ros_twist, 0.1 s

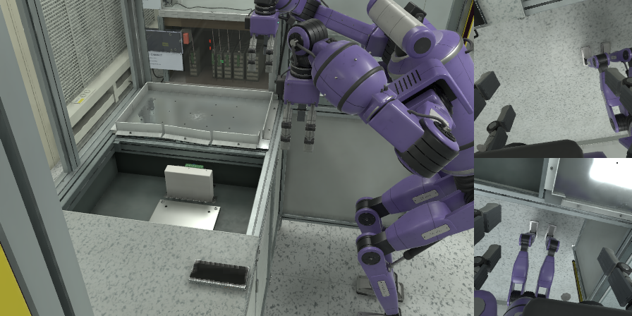R 563 -22 1104, 0 0 -100, 0 -100 0, 128. L 417 390 1100, 0 0 -100, 0 -100 0, 128. Camera 387 1345 1693, 16 -80 -57, -98 -19 0

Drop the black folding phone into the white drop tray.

right_twist: {linear: {x: 0.000, y: 0.000, z: 0.000}, angular: {x: 0.00, y: 0.00, z: 0.00}}
right_gripper: {position: 0.128}
left_twist: {linear: {x: 0.001, y: 0.000, z: 0.000}, angular: {x: 0.00, y: 0.00, z: 0.00}}
left_gripper: {position: 0.128}
